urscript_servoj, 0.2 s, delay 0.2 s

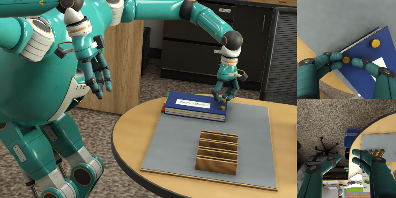R joints 90 128 -43 122 118 -75 -77, 415 -394 1033, 36 8 -93, -25 97 -1, 27, tips 0 -23 146, 12 21 147, -12 21 147. L joints 98 70 -72 90 -90 82 -70, 564 278 783, -1 0 -100, -37 -93 1, 19, tips 0 20 129, 12 -16 131, -12 -16 132. Torso joints 368. Base. Camera 971 -1397 1521, -36 84 -40, 91 42 6
servoj([1.5675, 2.2317, -0.7527, 2.1233, 2.0564, -1.3102, -1.3411]) # right
rq_move(201) # right
set_thumb([0.000, -0.023, 0.146]) # right
set_index([0.012, 0.021, 0.147]) # right
set_middle([-0.012, 0.021, 0.147]) # right
servoj([1.7034, 1.2299, -1.2529, 1.5757, -1.5653, 1.4373, -1.2134]) # left
rq_move(217) # left
set_thumb([0.000, 0.020, 0.129]) # left
set_index([0.012, -0.016, 0.131]) # left
set_middle([-0.012, -0.016, 0.132]) # left
set_torso([0.368])
set_base([0.000, 0.000, 0.0000])

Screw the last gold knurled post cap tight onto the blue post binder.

servoj([1.7268, 1.2228, -1.2337, 1.5779, -1.5553, 1.4708, -0.7409]) # left
rq_move(196) # left
set_thumb([0.000, 0.024, 0.129]) # left
set_index([0.012, -0.023, 0.130]) # left
set_middle([-0.012, -0.023, 0.131]) # left
set_base([0.000, 0.000, 0.0003])
